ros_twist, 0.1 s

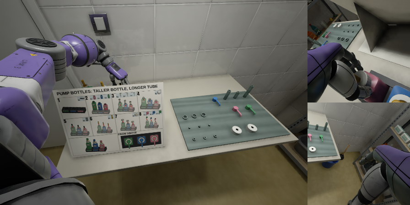R 439 -400 408, 0 0 -100, 100 0 0, 96, tips 15 -12 123, 21 106 124, 4 106 125, -13 107 122. L 445 512 129, 0 0 -100, -22 98 0, 37, tips 22 -20 125, 23 -73 125, 5 -72 125, -11 -43 56. Base. Head 37 46. Camera 134 49 556, 56 42 -72, 60 -80 0

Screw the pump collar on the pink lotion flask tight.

right_twist: {linear: {x: 0.000, y: 0.000, z: 0.000}, angular: {x: 0.00, y: 0.00, z: 0.00}}
right_gripper: {position: 0.096}
right_thumb: {thumb_x: 0.000, thumb_y: 0.000, thumb_z: 0.000}
right_index: {index_x: 0.000, index_y: 0.000, index_z: 0.000}
right_middle: {middle_x: 0.000, middle_y: 0.000, middle_z: 0.000}
right_ring: {ring_x: 0.000, ring_y: 0.000, ring_z: 0.000}
left_twist: {linear: {x: 0.007, y: -0.003, z: 0.093}, angular: {x: -0.03, y: -0.04, z: 0.51}}
left_gripper: {position: 0.041}
left_thumb: {thumb_x: 0.000, thumb_y: 0.000, thumb_z: 0.000}
left_index: {index_x: -0.002, index_y: -0.023, index_z: 0.000}
left_middle: {middle_x: 0.000, middle_y: -0.012, middle_z: 0.001}
left_ring: {ring_x: 0.000, ring_y: 0.000, ring_z: 0.000}
cmd_vel: {linear: {x: 0.000, y: 0.000}, angular: {z: 0.00}}
head: {pan: 0.00, tilt: 0.00}
